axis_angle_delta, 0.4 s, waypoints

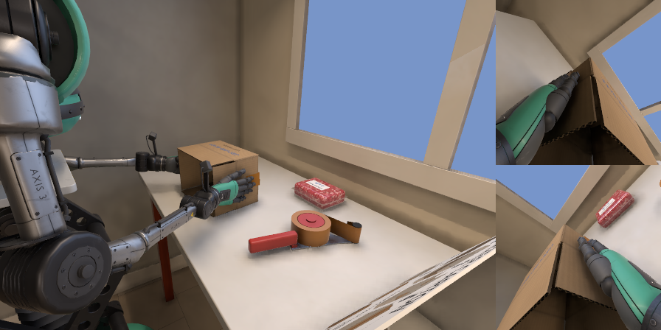R 469 -3 105, 39 92 -6, 91 -39 -15, 31, tips 56 104 74, 27 144 96, 5 155 100, -17 146 96, -40 123 85. L 473 139 107, 35 -93 -6, -92 -36 15, 32, tips 56 -104 74, 27 -145 95, 5 -155 100, -18 -146 96, -40 -123 85. Base. Camera 39 -647 435, 61 72 -34, 77 -64 1

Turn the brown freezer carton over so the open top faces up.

right position: 0.0 0.0 3.2; rotation: 0.05 1.00 0.07 12.4; gripper: 2.9; index: -0.1 -0.2 0.3; middle: 0.0 -0.4 0.5; ring: 0.0 -0.2 0.1; little: 0.0 0.0 0.0
left position: -0.3 -0.7 3.1; rotation: 0.00 1.00 -0.08 12.4; gripper: 2.7; thumb: 0.0 0.0 0.0; index: 0.0 0.4 0.4; middle: 0.0 0.5 0.5; ring: 0.0 0.2 0.2; little: 0.0 0.1 0.1
base: 0.0 0.0 0.0
